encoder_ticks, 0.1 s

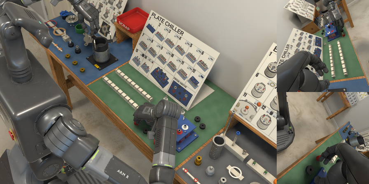R joints 40 54 -38 116 94 -78 -72, 379 -174 65, 24 10 -97, -39 92 0, 37, tips 15 21 124, 24 73 126, 6 73 125, -10 40 66, -21 39 59. L joints 93 73 -67 111 115 -77 -26, 402 265 264, 0 0 -100, -39 92 0, 14, tips 15 -32 124, 24 -61 126, 6 -61 125, -10 -40 66, -22 -40 59. Torso joints 251. Base. Camera -105 -747 1103, 41 53 -75, 79 -61 0
2505,2658,1611,3366,3118,1161,1227,37,15,21,124,24,73,126,6,73,125,-10,40,66,-21,39,59,3108,2881,1288,3315,3353,1169,1749,14,15,-32,124,24,-61,126,6,-61,125,-10,-40,66,-22,-40,59,251,0,0,2048

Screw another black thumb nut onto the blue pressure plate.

2497,2658,1608,3363,3115,1167,1220,37,15,21,124,24,73,126,6,73,125,-10,41,65,-22,39,60,3108,2881,1288,3316,3353,1169,1749,14,15,-32,124,24,-61,125,6,-61,125,-10,-40,66,-22,-40,59,251,0,0,2048
